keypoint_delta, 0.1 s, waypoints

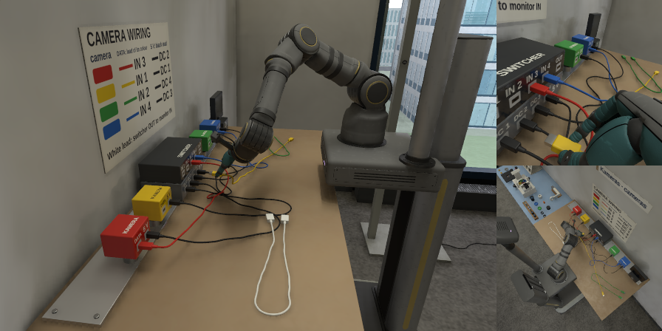R -78 400 851, -55 83 9, 15 -1 99, 5, tips 14 27 104, 13 51 106, 6 38 52. Base. Camera 495, 0 41 91, 100 -1 0

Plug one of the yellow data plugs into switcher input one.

R437501504511507509509505499t501510497i502489497m500499501 B501500500
